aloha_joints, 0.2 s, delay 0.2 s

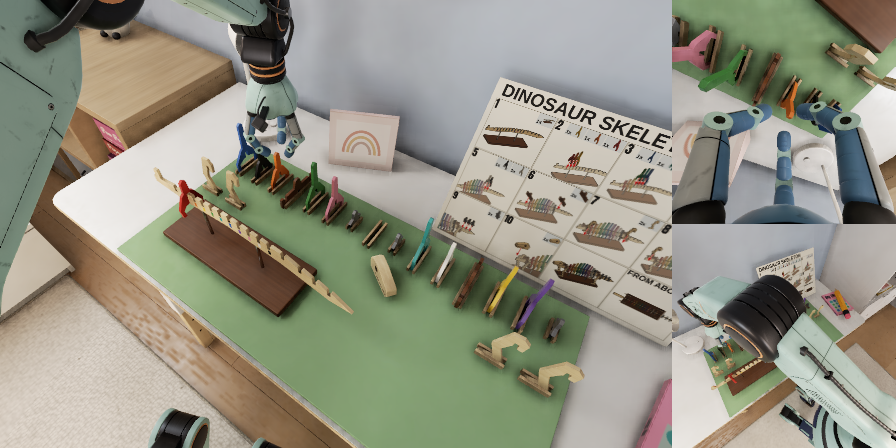R joints -2 44 69 0 57 -69, 597 26 122, 0 0 -100, 32 95 0, 34, tips 0 -24 146, 21 13 147, -22 13 146. Torso joints 168. Base. Camera 69 -253 600, 60 18 -78, 29 -96 0
[-0.041, 0.763, 1.202, -0.009, 0.988, -1.203, 0.24, 0.000, -0.024, 0.146, 0.021, 0.013, 0.147, -0.022, 0.013, 0.146, 0.168, 0.000, 0.000, 0.000]

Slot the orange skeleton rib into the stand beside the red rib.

[-0.044, 0.767, 1.208, -0.011, 0.974, -1.198, 0.23, 0.000, -0.024, 0.146, 0.020, 0.012, 0.147, -0.021, 0.012, 0.146, 0.168, 0.000, 0.000, 0.000]
